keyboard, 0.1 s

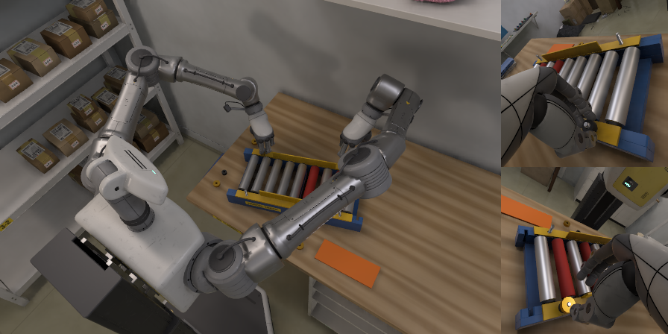R 230 946 710, 0 100 0, -83 0 -55, 36, tips 14 24 134, 25 77 135, 7 76 135, -11 43 71. L -81 1011 817, 0 100 0, -43 0 90, 12, tips 16 -33 134, 26 -61 135, 7 -60 134, -11 -43 69. Base. Camera 1103, -10 80 59, 99 12 0

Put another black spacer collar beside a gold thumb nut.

L> r4 x12 ring 0 0 -1
